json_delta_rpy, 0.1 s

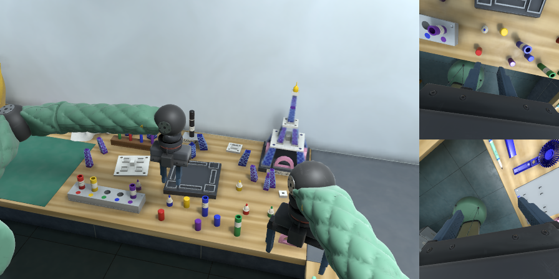R 537 -442 1049, 0 0 -100, 0 -100 0, 110. L 711 -1 961, -1 0 -100, 28 -96 0, 34. Base. Camera -110 -560 1767, 74 39 -55, 48 -87 3

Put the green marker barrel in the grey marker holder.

{"left": {"position": {"x": 5.3, "y": -23.0, "z": -0.2}}}
